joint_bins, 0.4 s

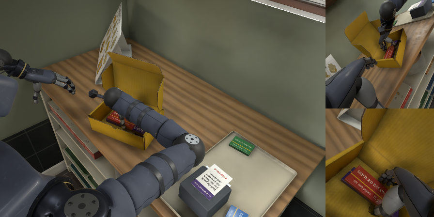R joints 79 21 -84 100 45 -83 75, 564 -5 919, 0 0 -100, 100 7 0, 68, tips 16 5 125, 20 88 125, 4 88 125, -12 88 122, -27 90 109. L joints 100 83 -93 124 104 -49 -12, 449 247 1024, 12 -13 -98, -63 76 -17, 96, tips 15 24 116, 22 -118 116, 4 -119 118, -12 -119 114, -28 -114 95. Torso joints 655. Base. Camera -72 -450 1653, 69 31 -66, 44 -90 3

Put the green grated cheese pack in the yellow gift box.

137 130 137 137 139 113 128 180 128 128 128 128 128 128 128 128 128 128 128 128 128 128 128 128 128 128 128 128 128 128 255 128 128 128 128 128 128 128 128 128 128 128 128 128 128 128 128 128 128 128
